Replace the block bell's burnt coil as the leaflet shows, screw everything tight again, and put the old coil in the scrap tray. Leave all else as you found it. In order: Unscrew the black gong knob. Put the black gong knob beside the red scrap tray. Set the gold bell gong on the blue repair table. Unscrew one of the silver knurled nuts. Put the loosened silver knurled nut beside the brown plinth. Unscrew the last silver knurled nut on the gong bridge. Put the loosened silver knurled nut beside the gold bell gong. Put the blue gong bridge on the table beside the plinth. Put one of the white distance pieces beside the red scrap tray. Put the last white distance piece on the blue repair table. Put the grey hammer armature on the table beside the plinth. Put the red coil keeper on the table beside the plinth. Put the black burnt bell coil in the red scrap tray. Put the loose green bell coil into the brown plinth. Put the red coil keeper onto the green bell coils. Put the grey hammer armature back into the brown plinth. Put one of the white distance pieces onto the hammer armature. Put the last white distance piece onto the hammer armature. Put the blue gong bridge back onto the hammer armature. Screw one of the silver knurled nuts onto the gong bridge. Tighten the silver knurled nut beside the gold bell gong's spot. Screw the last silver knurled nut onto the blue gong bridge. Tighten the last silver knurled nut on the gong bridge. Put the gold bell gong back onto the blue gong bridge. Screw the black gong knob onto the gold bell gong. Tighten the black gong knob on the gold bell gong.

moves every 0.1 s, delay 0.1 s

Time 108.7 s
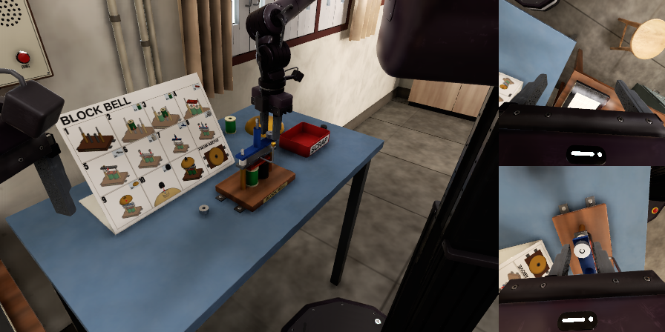C534 R514606445500600500556500417036e558511499 L446559300500600500471500404110e509457273

R500499500500551500500
R501499500500532500500
R501499501500507500500
R501500500500477500500
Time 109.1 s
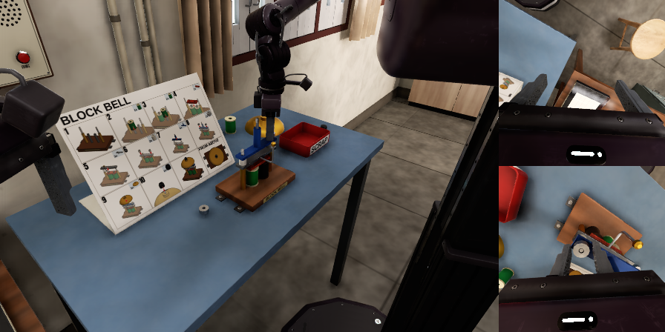C534 R514606445500600500491500400026e559513499 L446559300500600500471500404110e509457273

R501500500500453500500e494493500
R501500500500443500500
R501500500500441500500
R501500500500441500500
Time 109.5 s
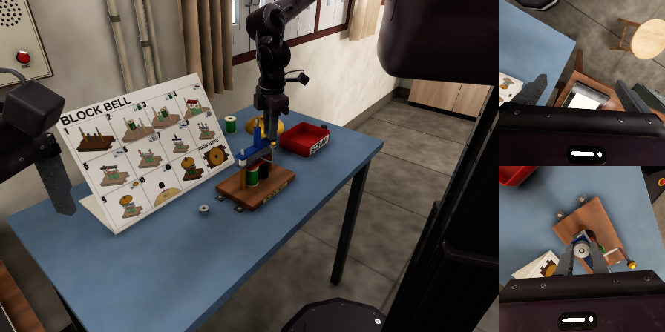C534 R514606445500600500547500412025e558510499 L446559300500600500471500404110e509457273

R501500501500441500500e494492500
R501500501500441500500
R501500501500442500500
R500500501500442500500
